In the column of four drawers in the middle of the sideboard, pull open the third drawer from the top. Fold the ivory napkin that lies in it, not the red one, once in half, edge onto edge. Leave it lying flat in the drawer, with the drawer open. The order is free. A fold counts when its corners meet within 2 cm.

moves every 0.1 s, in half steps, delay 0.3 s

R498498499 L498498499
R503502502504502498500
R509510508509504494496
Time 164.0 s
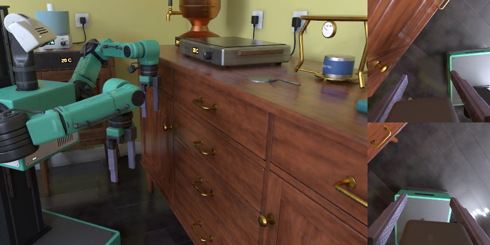C519 R459610465500600500461500408080e412560412 L471593557500600500461500408080e410541600

R519518514515508488500
R528526520520510484497
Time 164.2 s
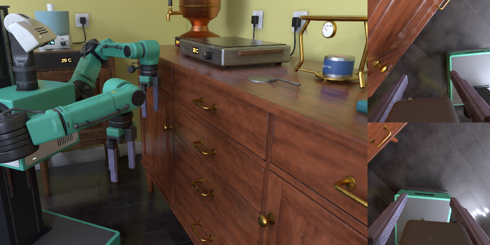C519 R459610465500600500461500408080e412560412 L471593557500600500461500408080e411541600

R534532524524512480500
R539532524525514478497
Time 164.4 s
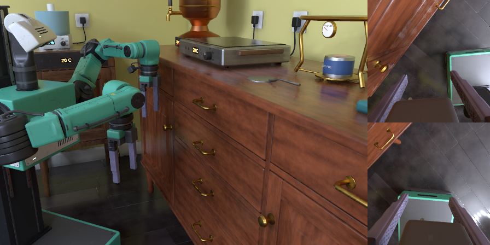C519 R461611467503600504459505409076e412561411 L471593557500600500461500408080e411541600

R539532524527514477500
R538532526527512477497
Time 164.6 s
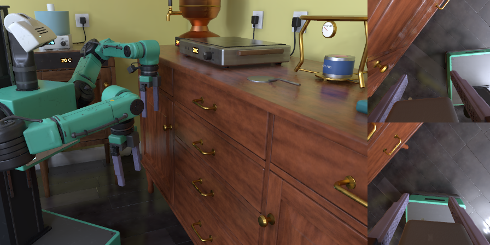C519 R464614469509599512456515411073e411564410 L471593557500600500461500408080e411541600

R536530525528512478500
R536530525527514479497
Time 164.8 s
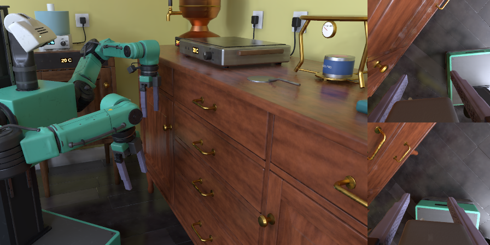C519 R469618472518596520453526416070e410568408 L471593556500600500461500408080e411541600

R538528526527514479500
R538528526527514477497
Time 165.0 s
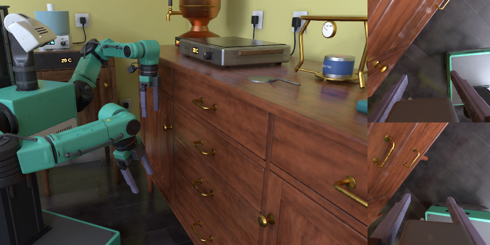C519 R473622475527592528452538421067e408572406 L471593556500600500461500408080e411541600

R537526528527514477500
R537524528528514478497
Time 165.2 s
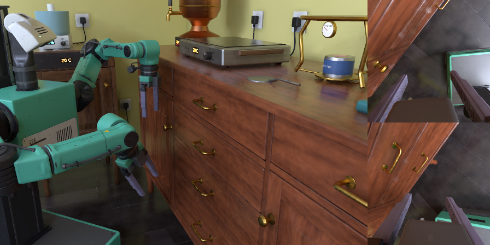C519 R477625477535587536451550428064e406576405 L471593556500600500461500408080e411541600

R537524528528514478500
R535522527527514477497
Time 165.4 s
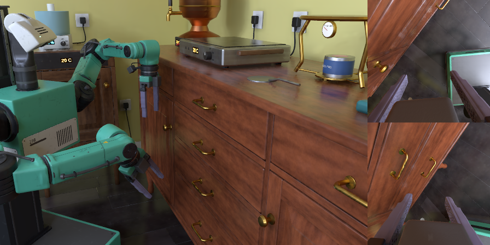C519 R481628480544579542452560436061e405580404 L471593556500600500461500408080e411541600

R534520528525514478500
R534520528525514478497
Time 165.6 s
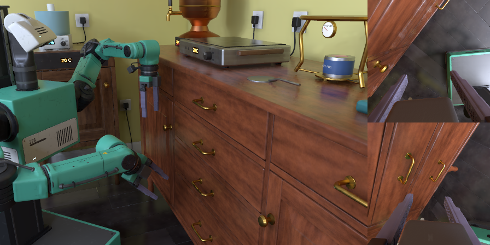C519 R486631483552571547454570445058e404584404 L471593556500600500461500408080e411541600

R536520530528514478500
R534520528528514478497
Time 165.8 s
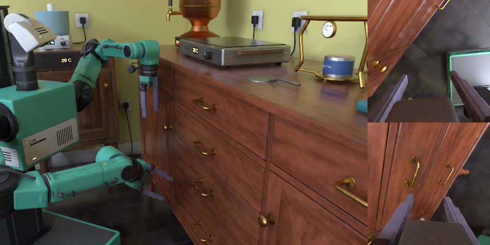C519 R490633486560562551458578455055e403589405 L471593556500600500461500408080e411541600

R532518527525514478500
R531518526524512480500
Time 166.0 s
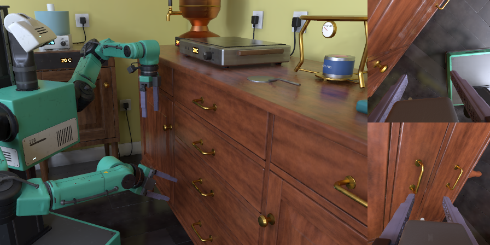C519 R493636490567552553462585464052e403593407 L471593557500600500461500408080e411541600

R527514521521510482500
R520510513516508486500
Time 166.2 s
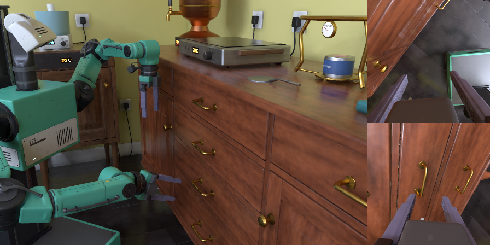C519 R497638493574541554468591475049e403599409 L471593556500600500461500408080e411541600

R510506506510506492500
R503502502
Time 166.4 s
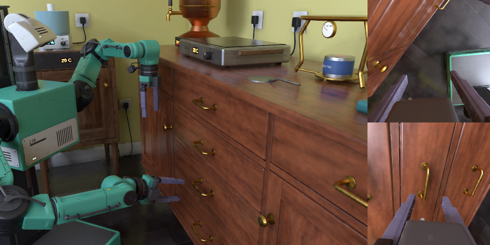C519 R501640496579529554475596486049e401608416 L471593557500600500461500408080e411541600

hold
hold
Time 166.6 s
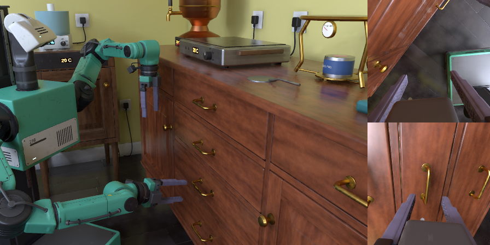C519 R502641497581525554477597490049e401610417 L471593557500600500461500408080e411541600

hold
hold
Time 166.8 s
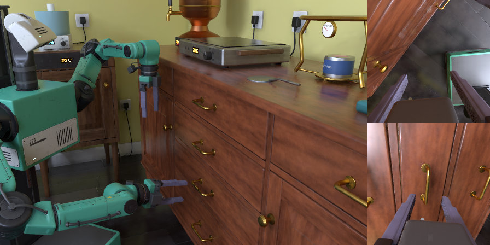C519 R503641497581524553478597491049e400612418 L471593557500600500461500408080e411541600

hold
R498496499
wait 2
R497498501500500500494
R506500506
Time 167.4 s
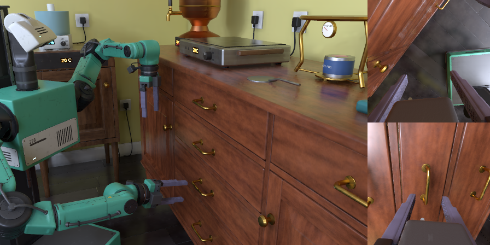C519 R502641497581524553478597491049e400612418 L471593557500600500461500408080e411541600

R518502513500500500486
R532506525
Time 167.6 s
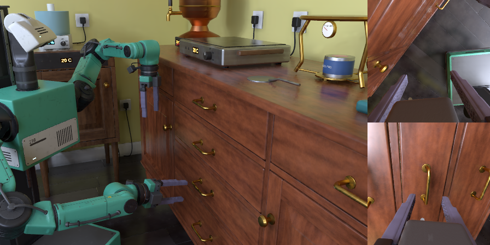C519 R502641497581524553478597491049e400612418 L471593557500600500461500408080e411541600

R543510534
R547510534
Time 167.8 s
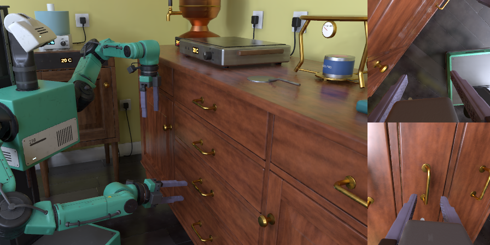C519 R503641497581524553477597491043e401612419 L470593556500600500461500408080e411541600

R540508527
R532506520
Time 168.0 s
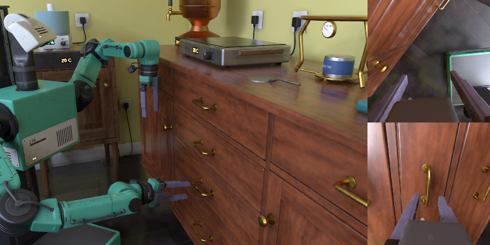C519 R506642500581524553477597491035e405611422 L471593556500600500461500408080e411541600

R525506516500502500465
R517504511
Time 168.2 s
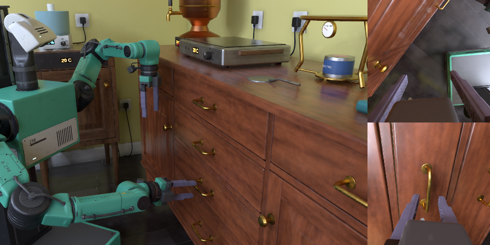C519 R512643504581524553477597491035e410609426 L471593557500600500461500408080e411541600

R506500506
hold
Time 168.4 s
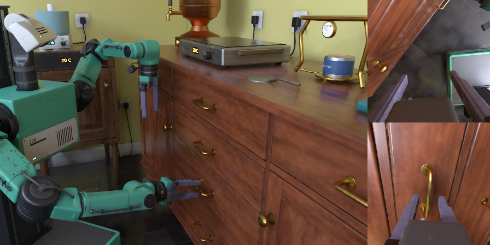C519 R515644506581524553477597491035e414607430 L471593557500600500461500408080e411541600

R500500500500500500500
R492500497
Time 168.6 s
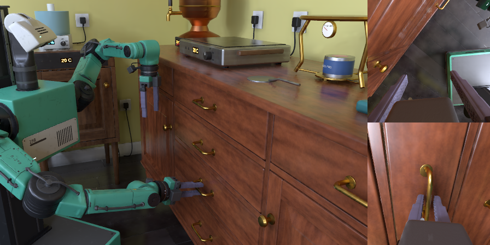C519 R517644508581523553478597491009e416606433 L471593557500600500461500408080e411541600

R479500492
R458500483
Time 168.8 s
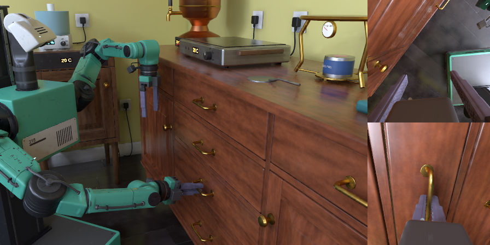C519 R517645508582524553478597491009e416606433 L470592556500600500461500408080e411541600

R441500477
R428500471
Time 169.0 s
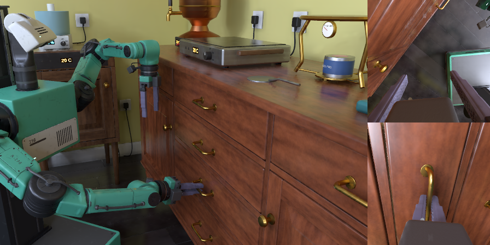C519 R517645508582524553478597491009e416607432 L471593557500600500461500408080e411541600

R417500467 L497498501
R409500464
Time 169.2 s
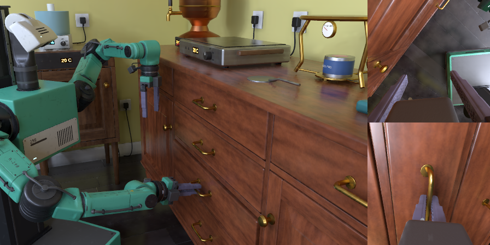C519 R514645506582524553478597491009e412610430 L471593557500600500461500408080e411541600

R404500461
R404500461
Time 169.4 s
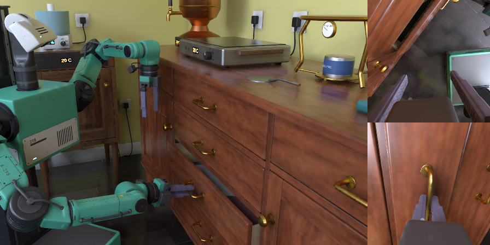C519 R507645504582524553478597491009e404615426 L471593557500600500461500408080e411541600

R404500461
R404500461
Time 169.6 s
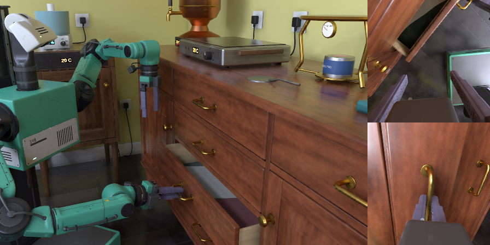C519 R498645500582524553478597491009e395619421 L471593557500600500461500408080e410541600

R404502461
R404502461
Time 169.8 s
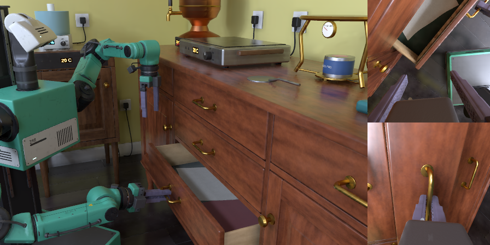C519 R485644495582524553478597491009e379620415 L471593557500600500461500408080e411541600

R404502461
R404502461
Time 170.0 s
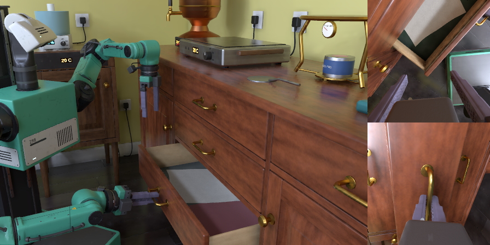C519 R475644491582523553478597491009e370618411 L471593557500600500461500408080e411541600

R404502461
R406502462
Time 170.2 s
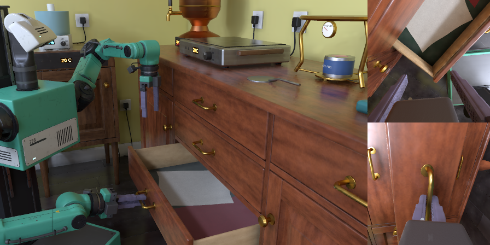C519 R468644488582523553478597491009e365616409 L471593557500600500461500408080e411541600

R409502464
R420502469
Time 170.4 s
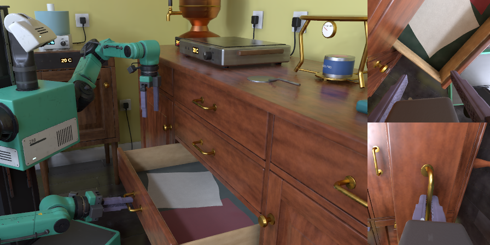C519 R458644484582523553478597491009e356611406 L471593557500600500461500408080e411541600

R432502474
R446502480
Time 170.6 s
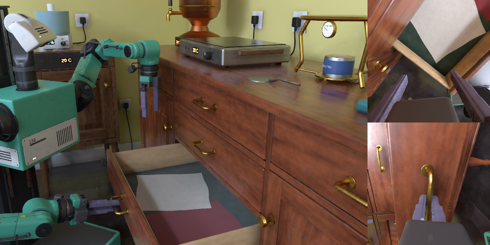C519 R446644479582523553479597491009e346600402 L471593557500600500461500408080e411541600

R460502484
R475502491
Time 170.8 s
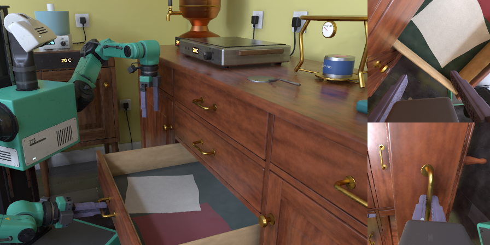C519 R438644475582523553478597491009e343593400 L471593557500600500461500408080e411541600

R486502496500500500500
hold
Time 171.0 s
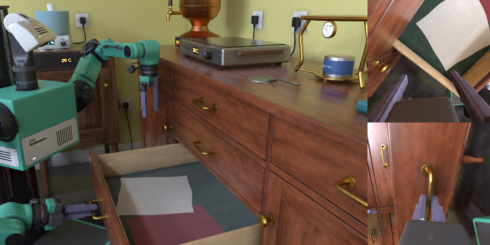C519 R433644473582523552478597491009e343588399 L471593557500600500461500408080e411541600

L498498499
R498498499500500500500
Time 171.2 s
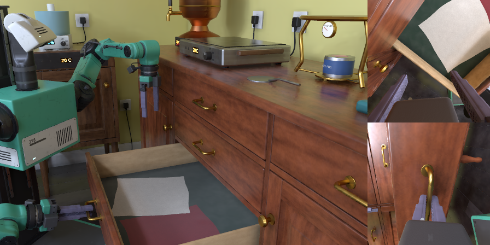C519 R431644473582523553478597491009e343587399 L471593557500600500461500408080e411541600

hold
hold
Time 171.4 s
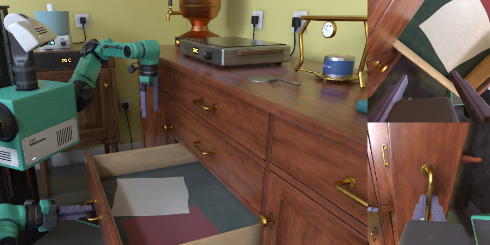C519 R431644473582523552479597491009e343587399 L471593557500600500461500408080e411541600

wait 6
R500500500500500500515
hold
hold
hold
R496498500500500500510
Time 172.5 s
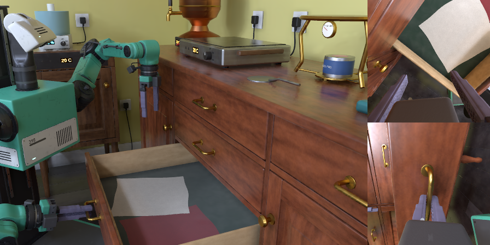C519 R431644473582523552479597491009e343588399 L470593557500600500461500408080e411541600

R489496495
R479494489
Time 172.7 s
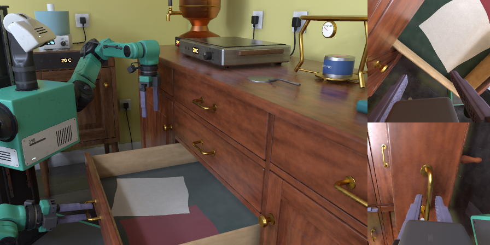C519 R431645473582523552479597491024e343588399 L471593557500600500461500408080e411541600

R462492478
R457490475
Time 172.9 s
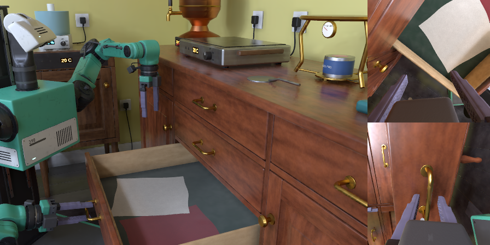C519 R431645473582523552479597491034e343587399 L470593557500600500461500408080e411541600

R473492483500500500500
hold
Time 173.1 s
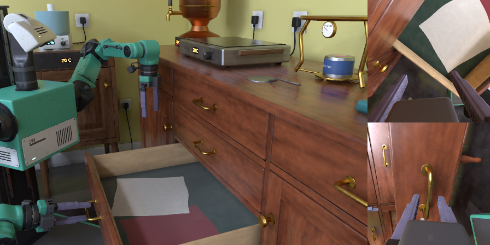C519 R429644471582523552478597491034e344584398 L470593557500600500461500408080e411541600

hold
hold
